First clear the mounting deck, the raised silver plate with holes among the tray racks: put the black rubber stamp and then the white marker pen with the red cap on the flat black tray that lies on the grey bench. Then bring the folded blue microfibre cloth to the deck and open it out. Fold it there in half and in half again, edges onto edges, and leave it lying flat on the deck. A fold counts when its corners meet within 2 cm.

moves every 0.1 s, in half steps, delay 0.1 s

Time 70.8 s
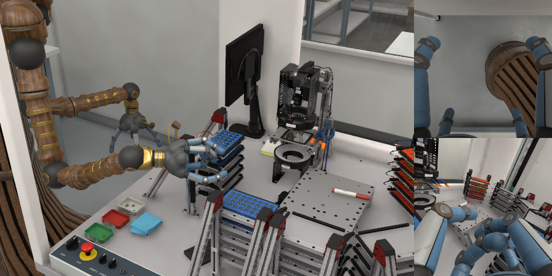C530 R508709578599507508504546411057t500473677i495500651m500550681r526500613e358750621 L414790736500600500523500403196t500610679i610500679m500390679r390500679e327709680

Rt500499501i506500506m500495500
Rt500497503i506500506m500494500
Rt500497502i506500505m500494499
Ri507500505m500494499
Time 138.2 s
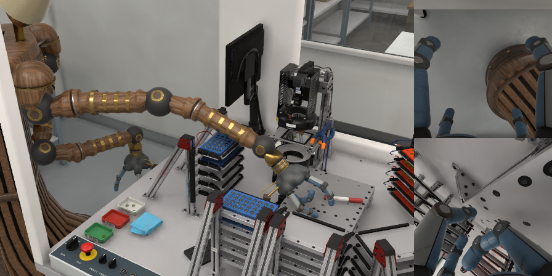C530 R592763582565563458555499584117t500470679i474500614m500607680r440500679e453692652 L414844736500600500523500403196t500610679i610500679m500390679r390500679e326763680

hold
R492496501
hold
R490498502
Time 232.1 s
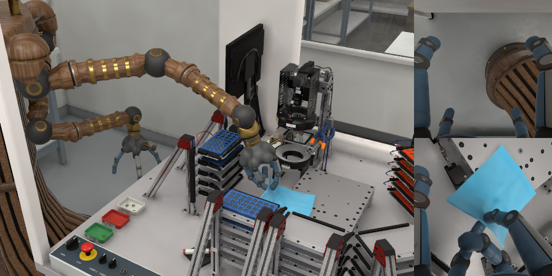C530 R552755606532594489466500406081t500373672i515500679m500474614r494500676e450664679 L414819736500600500523500403196t500610679i610500679m500390679r390500679e326738680

hold
hold
R511490496503502505500
R526484487504504511500
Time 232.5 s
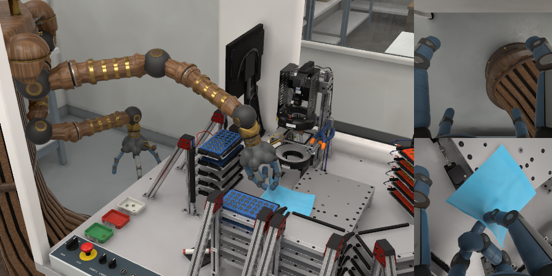C530 R552755606532594489466500406081t500373672i515500679m500474614r494500676e450664678 L414819736500600500523500403196t500610679i610500679m500390679r390500679e326738680

R535484479506504512500i487500493
R540486479505504509500
R540486479502502501500i487500493
R539492483496500492500
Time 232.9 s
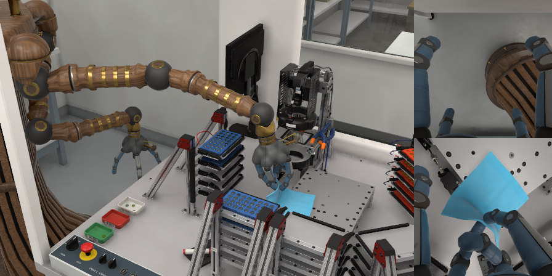C530 R561752601523597491463500407081t500373672i515500679m500474614r494500676e453669660 L414819736500600500523500403196t500610679i610500679m500390679r390500679e326738680

R540496486496500486500
R537500489495500483500
R531506487494500482500
R526510490494500482500
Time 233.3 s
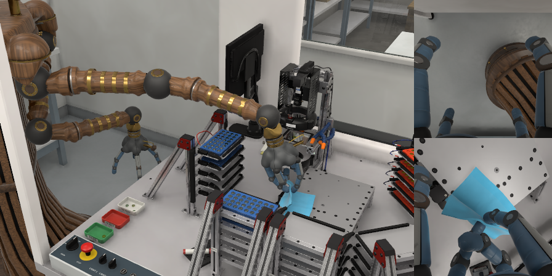C530 R570753598531594488463500407081t500373672i515500679m500474614r494500676e453673650 L413819736500600500523500403196t500610679i610500679m500390679r390500679e326738680

R522508492494500485500
R518506494494500488500
R509502495496500492500
hold
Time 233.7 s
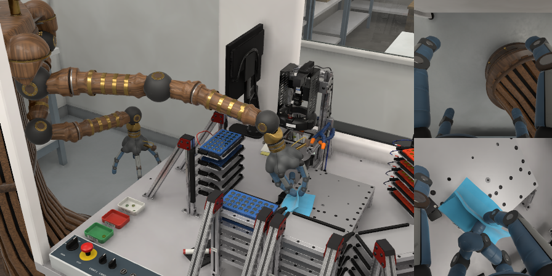C530 R575755596539591484463500407081t500373672i515500679m500474614r494500676e453676650 L414819736500600500523500403196t500610679i610500679m500390679r390500679e326738680

hold
hold
hold
hold
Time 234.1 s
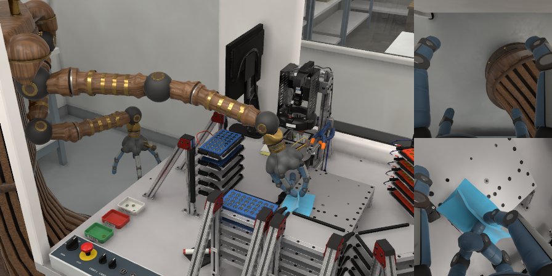C530 R576755595541590484463500407081t500373672i515500679m500474614r494500676e453676650 L414819736500600500523500403196t500610679i610500679m500390679r390500679e326738680

R495498503
hold
hold
hold
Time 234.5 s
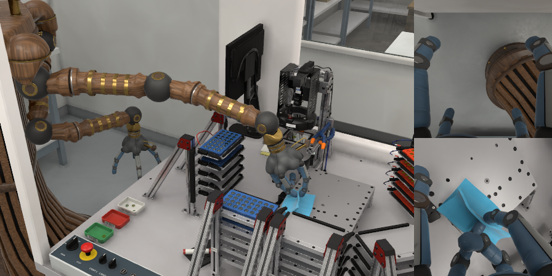C530 R576755595541590484463500407081t500373672i515500679m500474614r494500676e453676651 L414819736500600500523500403196t500610679i610500679m500390679r390500679e326738680

hold
hold
hold
R503492500498500496500
R511492496496500492500
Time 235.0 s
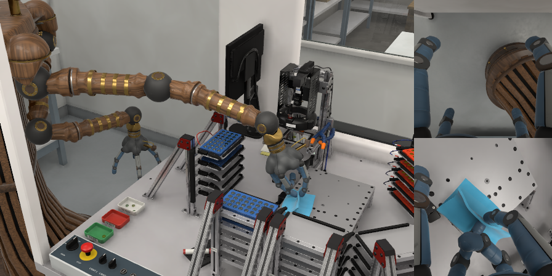C530 R576755595541590484463500407081t500373672i515500679m500474614r494500676e453676651 L414819736500600500523500403196t500610679i610500679m500390679r390500679e326738680

R513500493496500492500
R512510494498500493500
R511514493498500493500
R508516496498498493500
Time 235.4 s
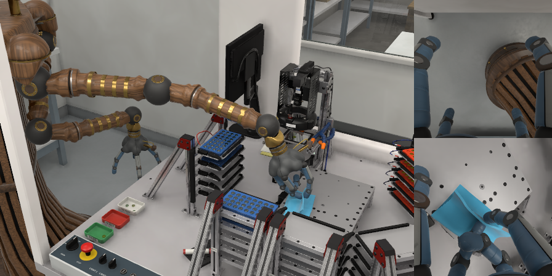C530 R580757594545587482463500407081t500373672i515500679m500474614r494500676e453678648 L414819736500600500523500403196t500610679i610500679m500390679r390500679e326738680

R506516499498498493500
R503514500498500493500
R500506500
hold
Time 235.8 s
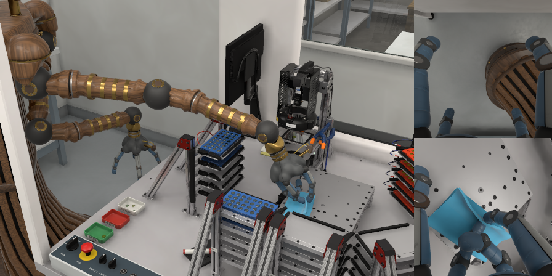C530 R583761593549585481463500407081t500373672i515500679m500474614r494500676e452682647 L414819736500600500523500403196t500610679i610500679m500390679r390500679e326738680

hold
R494496501
hold
hold
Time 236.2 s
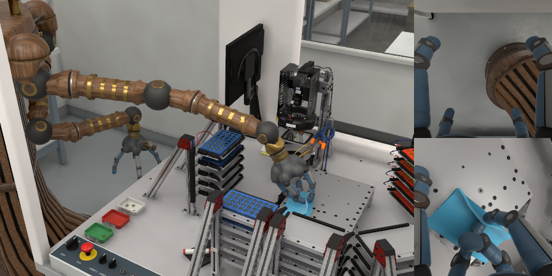C530 R583761593549585481463500407081t500373672i515500679m500474614r494500676e452682646 L414819736500600500523500403196t500610679i610500679m500390679r390500679e326738680

hold
hold
R493494502
R492494501
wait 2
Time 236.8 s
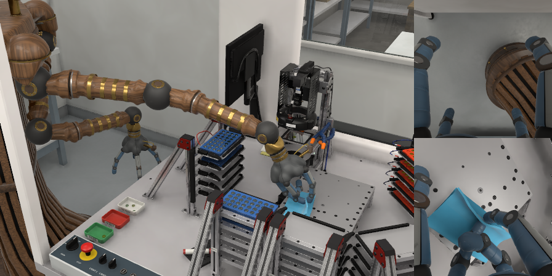C530 R583761593549585481463500407081t500373672i515500679m500474614r494500676e452682647 L414819736500600500523500403196t500610679i610500679m500390679r390500679e326738680

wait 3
Ri496500497r499500501
Ri506500501
Ri506500500r499500501
Ri506500501
Ri506500500
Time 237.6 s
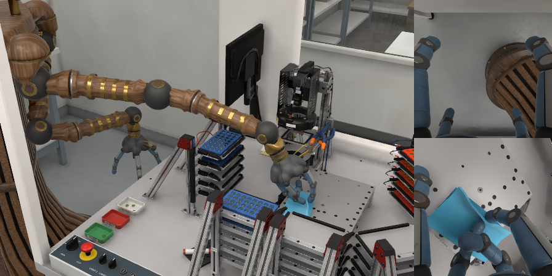C530 R583761593549585481463500407081t500373672i520500679m500474614r493500677e452682647 L414819736500600500523500403196t500610679i610500679m500390679r390500679e326738680

Ri506500500
Ri506500500
Ri506500500
Ri506500500
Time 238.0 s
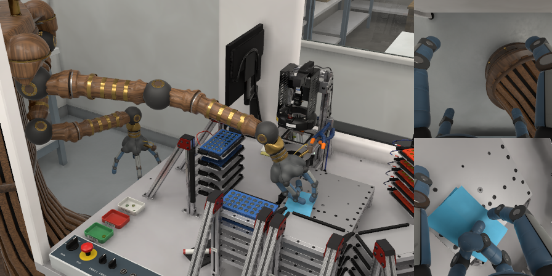C530 R583761593549585481463500407081t500373672i526500679m500474614r493500677e452682647 L414819736500600500523500403196t500610679i610500679m500390679r390500679e326738680

Ri506500499
Ri506500499
Ri507500500
Ri508500500r506500496
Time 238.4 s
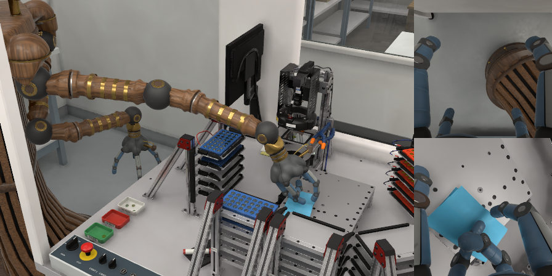C530 R583761593549585481463500407081t500373672i532500678m500474614r493500677e452682647 L414819736500600500523500403196t500610679i610500679m500390679r390500679e326738680

Ri508500500
Ri509500501r505500496
Ri510500501
hold
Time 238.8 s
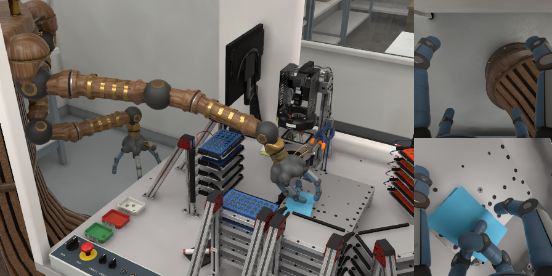C530 R583761593549585481463500407081t500373672i543500679m500474614r498500673e452682647 L414819736500600500523500403196t500610679i610500679m500390679r390500679e326738680

hold
hold
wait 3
R493472502
R494452501503504500500
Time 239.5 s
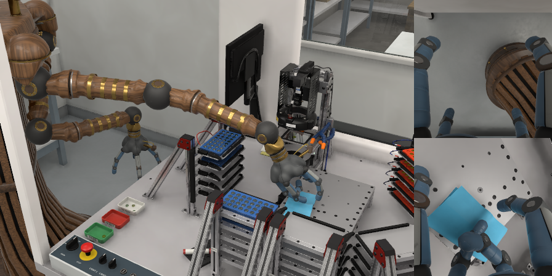C530 R583761593549585481463500407081t500373672i549500679m500474614r499500672e452682647 L414819736500600500523500403196t500610679i610500679m500390679r390500679e326738680

R494456501510512498500
R488478496517520498500
R489492494523524498500
R491496492524526496500
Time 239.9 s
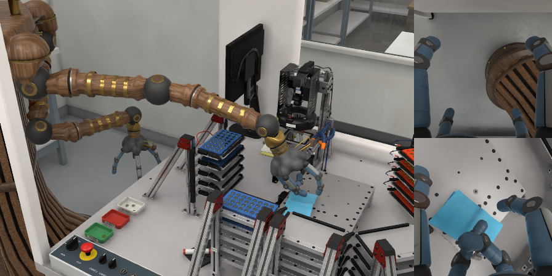C530 R582754592549585482457506410081t500373672i549500679m500474614r499500672e453678647 L413819736500600500523500403196t500610679i610500679m500390679r390500679e326738680

R491498492524526496500
R488496496524524496500
R487498494524526496500
R488498496524526496500
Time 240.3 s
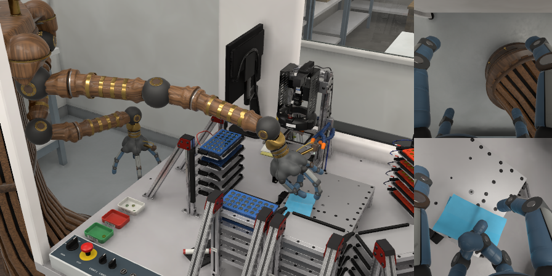C530 R581754590548587489439524424081t500373672i549500679m500474614r499500672e452677641 L414819736500600500523500403196t500610679i610500679m500390679r390500679e326738680

R489498494524526496500
R488498493524526496500
R487498494523526498500
R488498496523526498500
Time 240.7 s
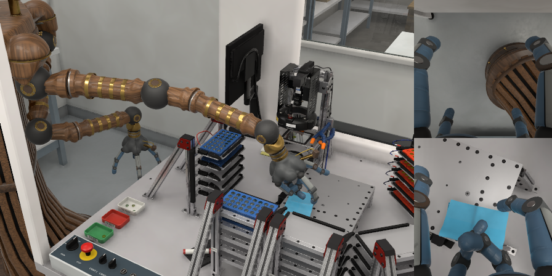C530 R580754589549587495426538444081t500373672i549500679m500474614r499500672e452677638 L414819736500600500523500403196t500610679i610500679m500390679r390500679e326738680

R489498494524524496500
R488500493524526496500
R488500493524526496500
R488498496524526496500
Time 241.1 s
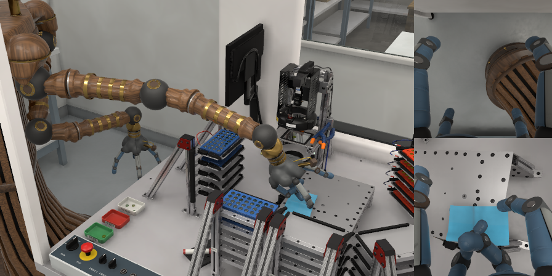C530 R579755587550587501418548468081t500373672i549500679m500474614r499500672e451676635 L414819736500600500523500403196t500610679i610500679m500390679r390500679e326738680

R488498496524526496500
R488498496522526495500
R489498494521526496500
R489498494523526498500
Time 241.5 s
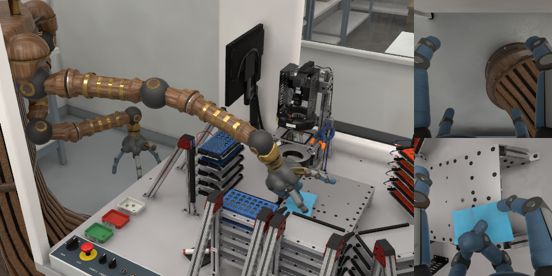C530 R577756586553584506416554495081t500373672i549500679m500474614r499500672e451675635 L414819736500600500523500403196t500610679i610500679m500390679r390500679e326738680

R488500493524526496500
R489500494524526496500
R490500497524524496500
R489498494524524496500
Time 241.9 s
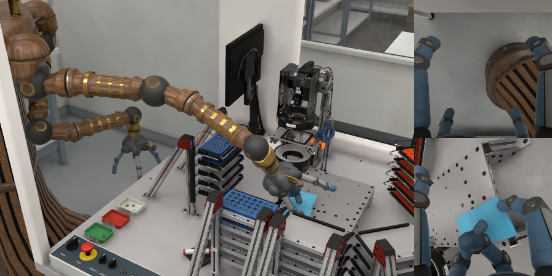C530 R576756584557582510419554522081t500373672i549500679m500474614r499500672e451673635 L414819736500600500523500403196t500610679i610500679m500390679r390500679e326738680

R489498494523526498500
R491498495521524496500
R491500498515518497500
R493498499511512499500
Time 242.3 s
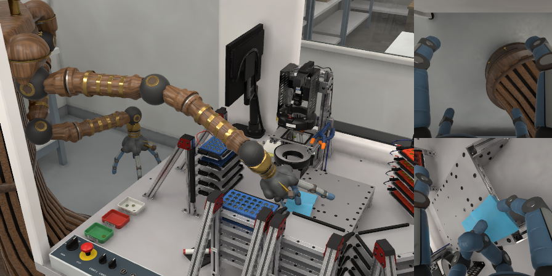C530 R575756582561578513427550546081t500373672i549500679m500474614r499500672e451671635 L414819736500600500523500403196t500610679i610500679m500390679r390500679e326738680

R494496501506506499500
hold
hold
hold
hold
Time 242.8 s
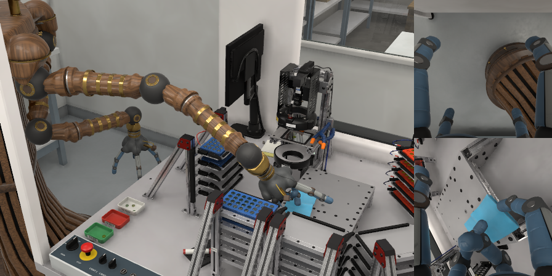C530 R574757582562577513430548553081t500373672i549500679m500474614r499500672e451671635 L414819736500600500523500403196t500610679i610500679m500390679r390500679e326738680

R499498502
hold
hold
hold
R497510503
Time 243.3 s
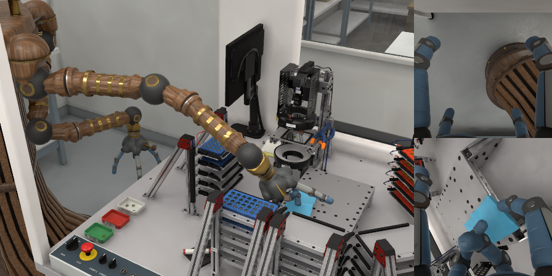C530 R575757582562577513430548553081t500373672i549500679m500474614r499500672e451671635 L414819736500600500523500403196t500610679i610500679m500390679r390500679e326738680

R497524503
R496528502
R497522500
R496518502
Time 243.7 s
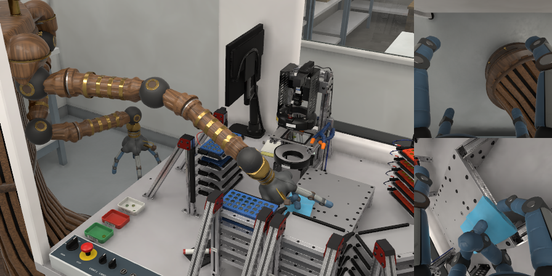C530 R575761582562577513430548553081t500373672i549500679m500474614r499500672e451675634 L414819736500600500523500403196t500610679i610500679m500390679r390500679e326738680

R494514501
R493506497
R492500494
R494498495
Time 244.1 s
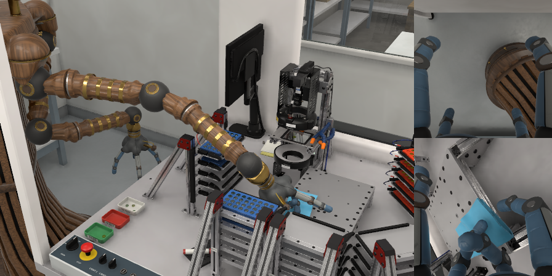C530 R575765582562577513430548553081t500373672i549500679m500474614r499500672e451677632 L414819736500600500523500403196t500610679i610500679m500390679r390500679e326738680

hold
hold
hold
Ri494500502
hold
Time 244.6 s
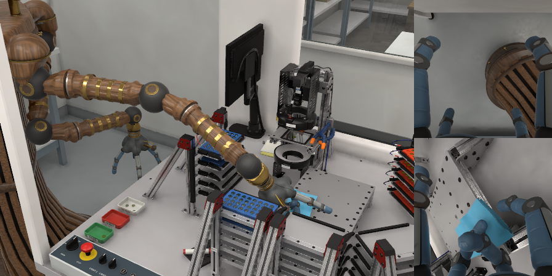C530 R574766581562577513430548553081t500373672i549500679m500474614r499500672e451678632 L414819736500600500523500403196t500610679i610500679m500390679r390500679e326738680

Ri494500502
Ri494500501
Ri494500501
Ri494500501
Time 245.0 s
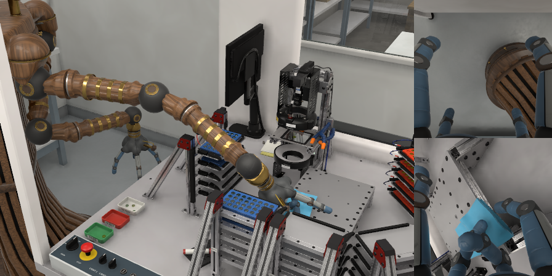C530 R574766581562577513430548553081t500373672i543500682m500474614r499500672e451678632 L414819736500600500523500403196t500610679i610500679m500390679r390500679e326738680

Ri494500501
Ri494500501
Ri494500501
Ri494500501
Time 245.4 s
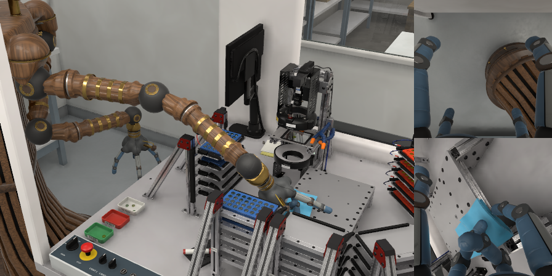C530 R574766581562577513430548553081t500373672i535500683m500474614r499500672e451678632 L414819736500600500523500403196t500610679i610500679m500390679r390500679e326738680

Ri494500500
Ri494500500
Ri493500500
Ri493500499
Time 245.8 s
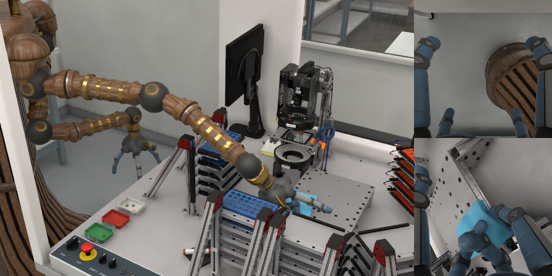C530 R574766581562577513430548553081t500373672i528500684m500474614r499500672e451678632 L414819736500600500523500403196t500610679i610500679m500390679r390500679e326738680

Ri491500498
Ri489500497
Ri489500497
Ri489501496
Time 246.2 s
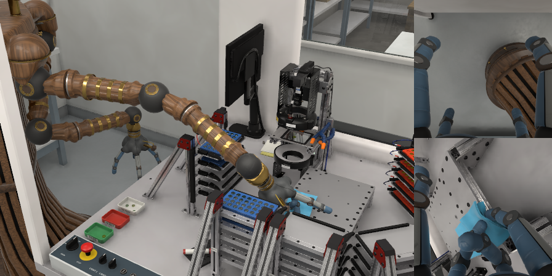C530 R574766581562577513430548553081t500373672i520499683m500474614r498500673e451678632 L414819736500600500523500403196t500610679i610500679m500390679r390500679e326738680

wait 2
Ri506500501
hold
Ri506500501
Ri506500500
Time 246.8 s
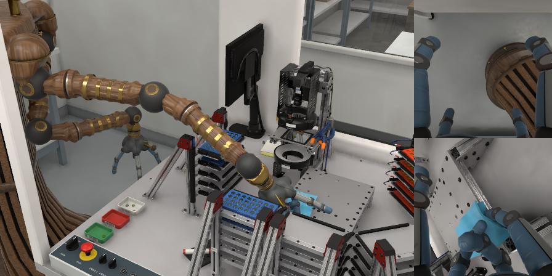C530 R574766581562577513430548553081t500373672i523500684m500474614r498500673e451678632 L414819736500600500523500403196t500610679i610500679m500390679r390500679e326738680

Ri506500500
Ri506500500
Ri506500500
Ri506500500
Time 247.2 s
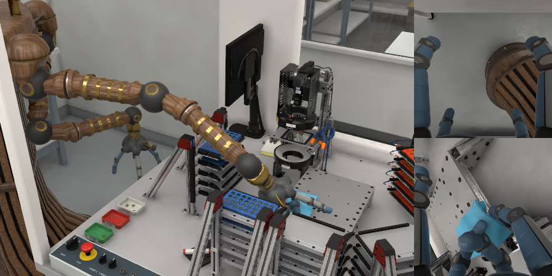C530 R574766581562577513430548553081t500373672i529500684m500474614r498500673e451678632 L414819736500600500523500403196t500610679i610500679m500390679r390500679e326738680

Ri506500500
Ri506500500
Ri506500500
Ri506500500
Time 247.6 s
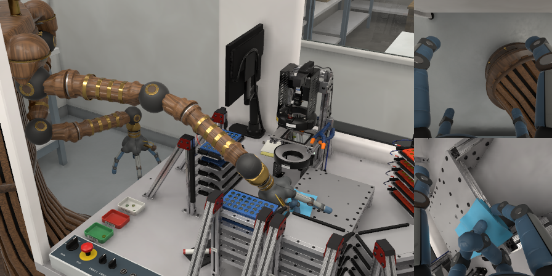C530 R574766581562577513430548553081t500373672i536500684m500474614r498500673e451678632 L414819736500600500523500403196t500610679i610500679m500390679r390500679e326738680

Ri506500499
Ri506500499
R494494498i506500499
R492490494i506500499
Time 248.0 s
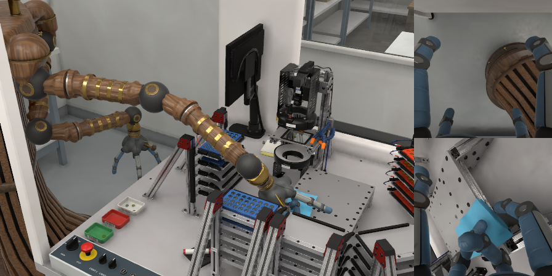C530 R574766581562577513430548553081t500373672i543500683m500474614r498500673e451678632 L414819736500600500523500403196t500610679i610500679m500390679r390500679e326738680

R492482491i503500499
R492478494i500500498
R494484498i498500498
R496492502i498500498
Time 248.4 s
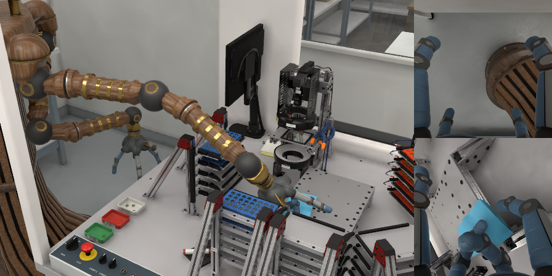C530 R574763579562577513430548553081t500373672i548500682m500474614r499500673e451676631 L414819736500600500523500403196t500610679i610500679m500390679r390500679e326738680

Ri498500499
Ri499500499
Ri492500500r491500504
Ri494500501r494500501
Ri493500501r494500501
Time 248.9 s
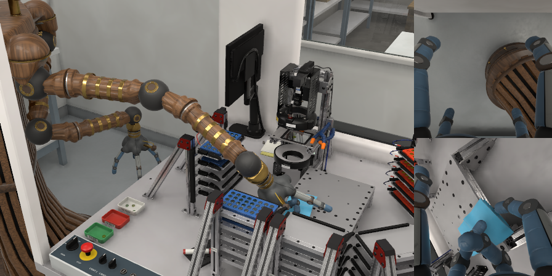C530 R574762579562577513430548553081t500373672i542500680m500474614r495500674e451675631 L414819736500600500523500403196t500610679i610500679m500390679r390500679e326738680

Ri492500500r494500501
Ri491500499r494500501
Rr494500501
Ri496500499r494500501
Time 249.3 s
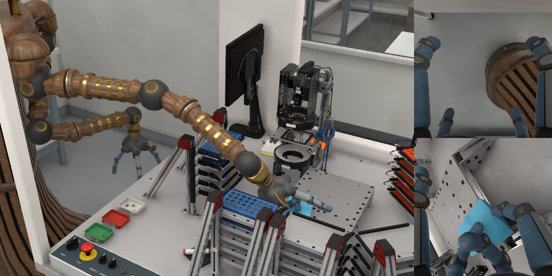C530 R574762579562577513430548553081t500373672i532500680m500474614r488500675e451675631 L414819736500600500523500403196t500610679i610500679m500390679r390500679e326738680

Rr494500500
Rr494500500
Rr494500500
Rr494500500
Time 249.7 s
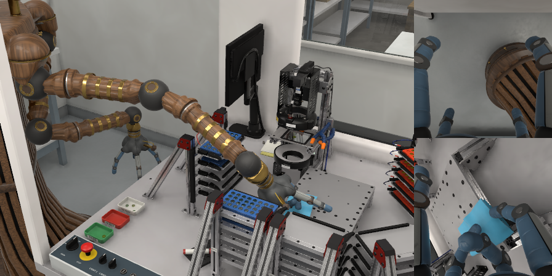C530 R574762579562577513430548553081t500373672i530500679m500474614r481500675e451675631 L414819736500600500523500403196t500610679i610500679m500390679r390500679e326738680

Rr493500500
Rr492500501
Rr491500502
Rr490500502e495498481
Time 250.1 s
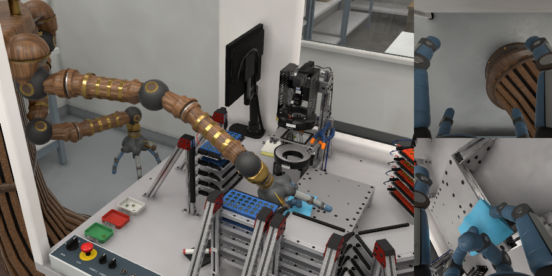C530 R574762579562577513430548553081t500373672i530500679m500474614r473500676e451675631 L414819736500600500523500403196t500610679i610500679m500390679r390500679e326738680

Rr490500502
Rr490500502e495496478
Rr490500502e496494473
Rr491500501
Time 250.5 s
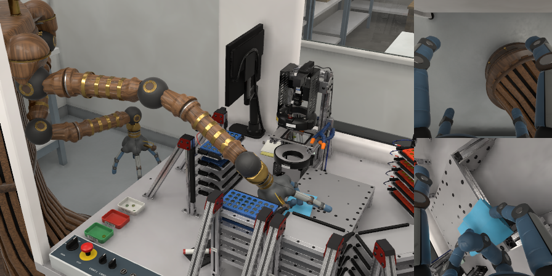C530 R574763579563577513430548553081t500373672i530500679m500474614r461500678e450673629 L414819736500600500523500403196t500610679i610500679m500390679r390500679e326738680

hold
hold
Rr498500500
hold
hold
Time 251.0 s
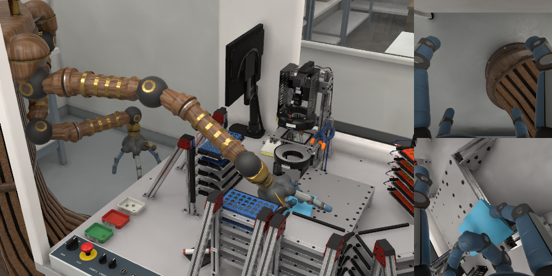C530 R574762579562577513430548553081t500373672i530500679m500474614r453500679e450671628 L414819736500600500523500403196t500610679i610500679m500390679r390500679e326738680

R497498500504506501500
R497500497507514501500
R497500495510520503500e500522500 Le503500500
R497500495512524504500
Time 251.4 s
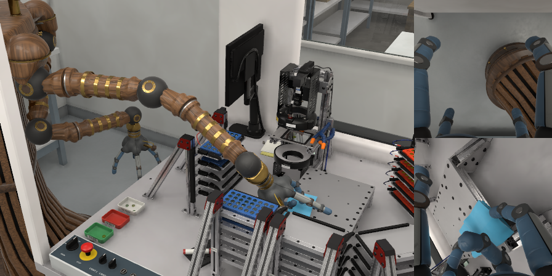C530 R574763578563577512433545559081t500373672i530500679m500474614r453500679e450671628 L414819736500600500523500403196t500610679i610500679m500390679r390500679e326738680

R498504496513524503500e499532504
R498504493513526503500
R497504495515526504500
R498500493515526504500
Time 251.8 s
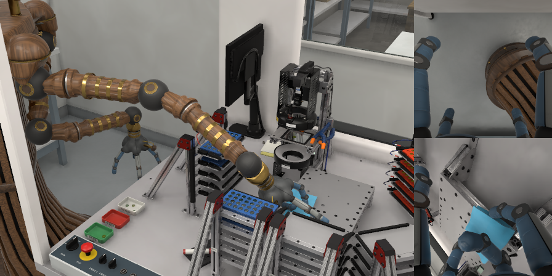C530 R574764576562578508445536576081t500373672i530500679m500474614r453500679e451675630 L414819736500600500523500403196t500610679i610500679m500390679r390500679e326738680

R498502493513524503500
R498504496513522503500
R498508499513520503500
R500512500512518502500
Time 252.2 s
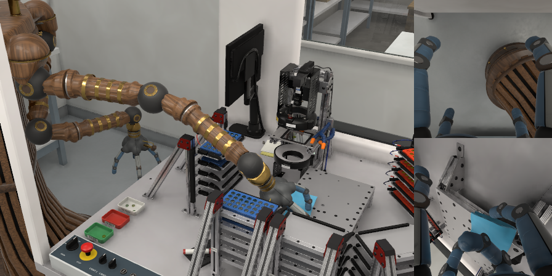C530 R574766575561579506458526587081t500373672i530500679m500474614r453500679e450677629 L414819736500600500523500403196t500610679i610500679m500390679r390500679e326738680

R500512503512518502500
R501512506510516500500
R501508511508510499500
R503502518506506499500
